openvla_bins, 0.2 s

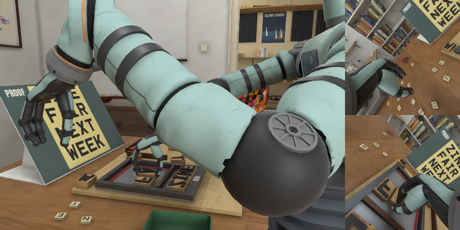R -65 149 697, 1 98 18, -96 -4 27, 39, tips 12 14 104, 18 65 105, 3 66 105. L -197 39 432, 0 98 18, 96 5 -28, 34, tips 12 -16 105, 18 -63 105, 3 -63 105. Base. Camera 313, 0 -99 -17

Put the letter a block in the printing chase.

128 132 127 128 128 128 76 128 128 128 128 128 128 128 128 128 128 128 128 128 128 128 110 128 128 128 128 128 128 128 128 128 128 128 128
